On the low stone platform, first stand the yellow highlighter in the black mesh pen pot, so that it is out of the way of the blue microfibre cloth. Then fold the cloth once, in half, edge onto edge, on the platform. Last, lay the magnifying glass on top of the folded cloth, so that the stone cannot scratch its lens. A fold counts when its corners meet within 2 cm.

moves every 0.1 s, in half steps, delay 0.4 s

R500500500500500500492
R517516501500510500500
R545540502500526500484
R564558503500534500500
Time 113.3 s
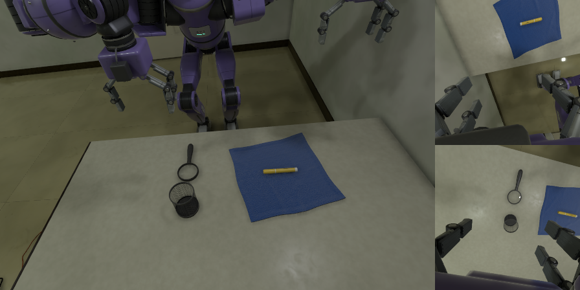C548 R444589365500600500600500502128e373539409 L582577406500600500400500498128e608546480

R568560503500536500477
R566560504500538500500
R566560504498538499492e549516473
R566560504498536499500
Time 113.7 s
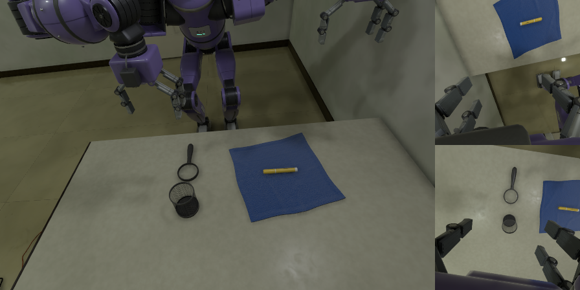C548 R450595366500600500599500489124e376540407 L582576406500600500400500498128e608546480

R566560502501536498491
R566560502501538498500
R566560502498538499491
R566558504498536499500
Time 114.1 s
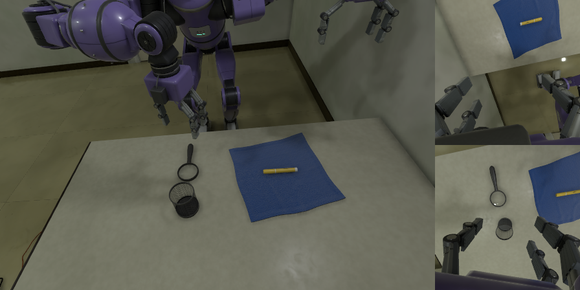C548 R465608367499600500592501461096e386545401 L582576406500600500400500498128e608546480

R566560504499536497491
R566560504499536497500
R566560504498536499491e564528488
R566558502500538500500e567528492
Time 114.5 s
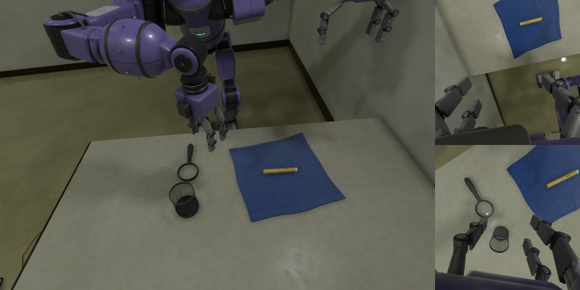C548 R480621367499600500577501437081e399551395 L582576406500600500400500498128e608546480

R566558502498538499491e565534495
R566560504498536499500e564536499
R567560505499536497491
R566560502499536497500
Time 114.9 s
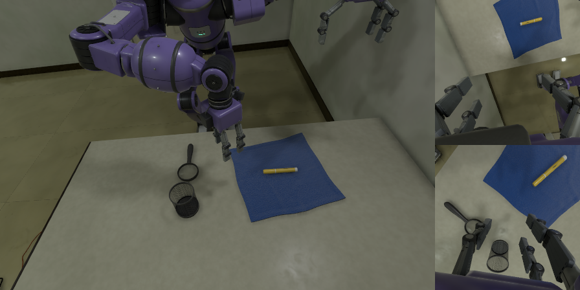C548 R494635368499600500557501418065e413558392 L582577406500600500400500498128e608546480

R566560502498538499492
R566560502498538499500
R566560504498536499500
R547544503498526499500
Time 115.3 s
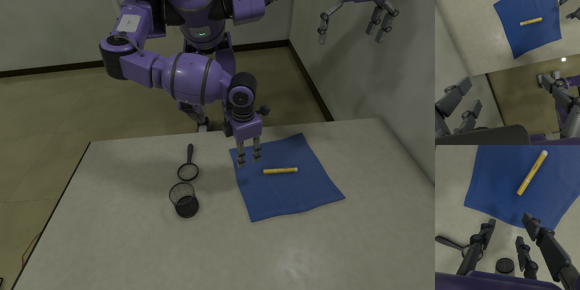C548 R509648369500600501531500405049e428566392 L582577406500600500400500498128e608546480

R522518501498512499500
hold
hold
R500502500
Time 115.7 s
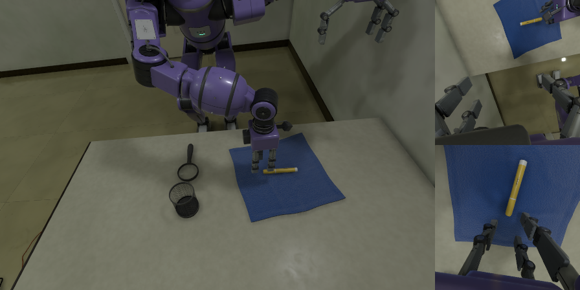C548 R523661370500600501504501400042e444576395 L582577406500600500400500498128e608546480

R502520501
R502540501
R502548501
R499544502
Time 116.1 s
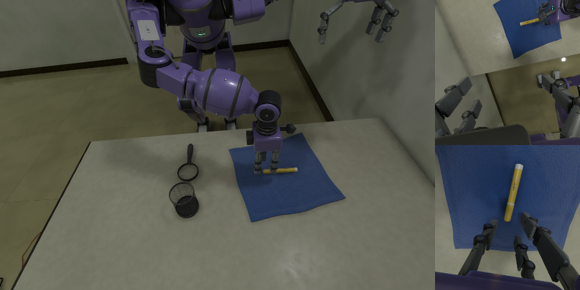C548 R524662370500600500501500400042e447577396 L582577406500600500400500498128e608546480

R500526500
R500510500
hold
hold
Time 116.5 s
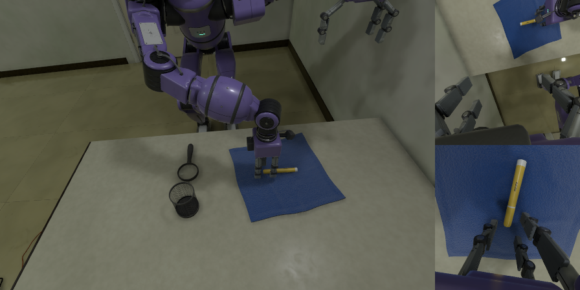C548 R524670370500600500501500400042e449582398 L582577406500600500400500498128e608546480

R500500500500500500460
R500500500500500500460
R500500500500500500460
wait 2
R500500500500500500467
hold
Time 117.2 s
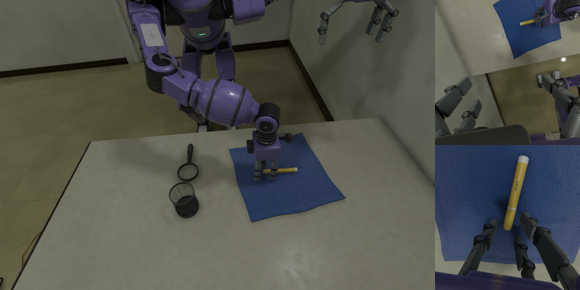C548 R524672370500600500502500400042e450584398 L582577406500600500400500498128e608546480

hold
hold
hold
hold
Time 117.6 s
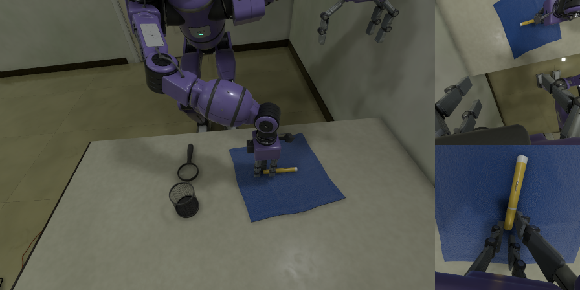C548 R524672370500600500502500400015e450584398 L582577406500600500400500498128e608546480

hold
R498468499
R491438496498498504500
R471424486496492515500
R451428477491486527500
R441432470488484532500
R439436469488484532500
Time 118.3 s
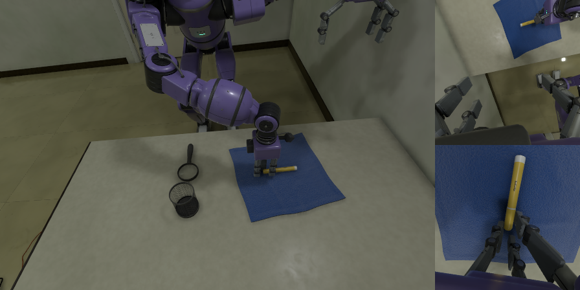C548 R524670370500600500502500400015e449582398 L582577406500600500400500498128e608546480

R439438469488484534500
R439438469488484534500
R437438469488484534500
R439440469488484532500
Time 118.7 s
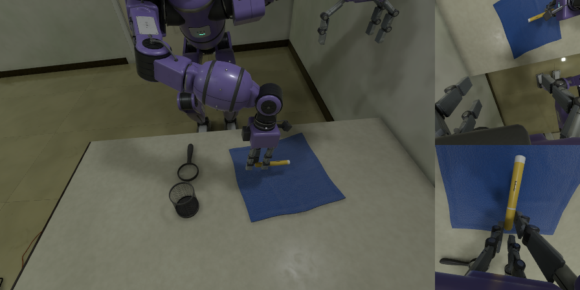C548 R515654366485598492511494401015e447570395 L582577406500600500400500498128e608546480

R437442469488484532500
R437444469488484534500e499458502
R437448469488484534500e498456504
R435452468488484534500
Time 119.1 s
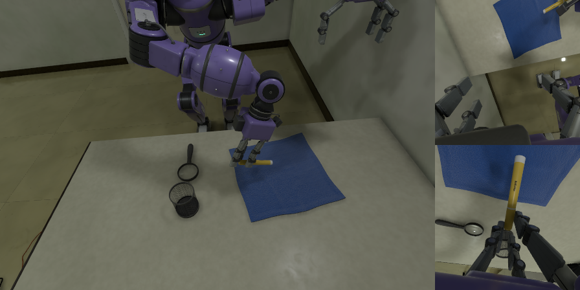C548 R502641359463591480525489404015e447560395 L582577406500600500400500498128e608546480

R434458467488484532500
R432464466488484532500
R431472464488484532500
R429480463488484532500
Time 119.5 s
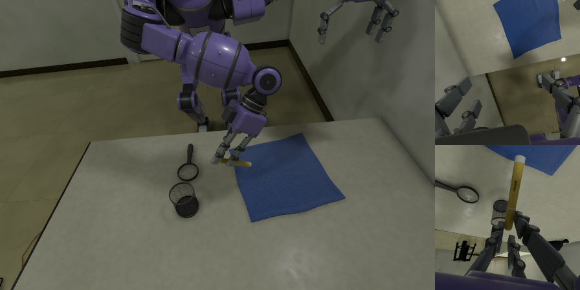C548 R488629352446577466540488409015e446551395 L582576406500600500400500498128e608546480

R424490463487484531500
R423498462487484531500
R424502463489486530500
R435504468491486527500
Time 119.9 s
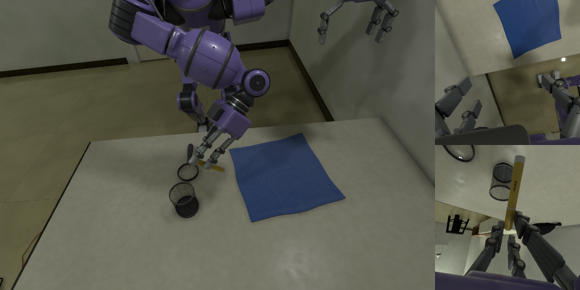C548 R473621345435559452553491416015e442545395 L582577406500600500400500498128e608546480

R460502481493492517500
hold
hold
hold
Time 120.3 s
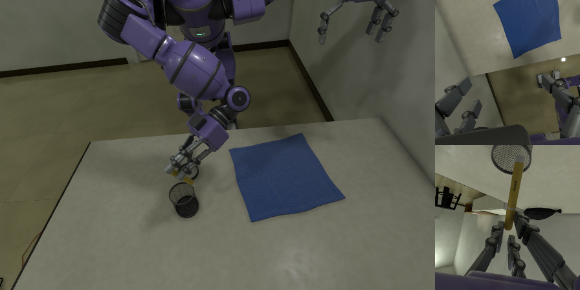C548 R457620336430538440564498423015e437544394 L582577406500600500400500498128e608546480

R501530507
R503558512
R504574517
R504576517
